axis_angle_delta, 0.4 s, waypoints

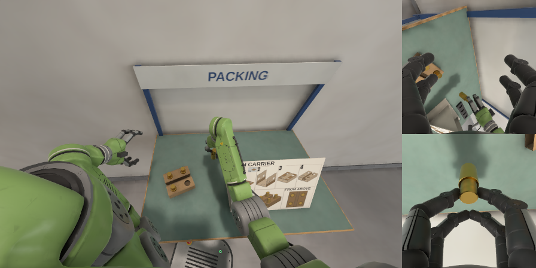R 551 57 184, 27 9 -96, -27 96 1, 18, tips 18 -17 146, 18 17 147, -18 6 142, -18 -5 142. L 373 381 331, 71 0 -71, 71 0 71, 103, tips 19 60 147, 18 -59 147, -18 -59 146, -18 59 146. Base. Head 14 50. Camera 108 21 831, 62 16 -77, 24 -97 0

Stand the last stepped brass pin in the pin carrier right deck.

right position: -12.0 8.7 -1.1; rotation: 0.05 -0.13 0.99 16.0; gripper: 0.3; thumb: 0.0 1.7 -0.7; index: 0.0 -2.4 -1.0; middle: 0.0 -1.0 -0.5; ring: 0.0 1.1 -0.6
left position: -0.1 0.0 0.0; rotation: 0.55 -0.83 0.03 0.1; gripper: 10.3; thumb: 0.0 0.0 0.0; index: 0.0 0.0 0.0; middle: 0.0 0.0 0.0; ring: 0.0 0.0 0.0
base: 0.0 0.0 0.0
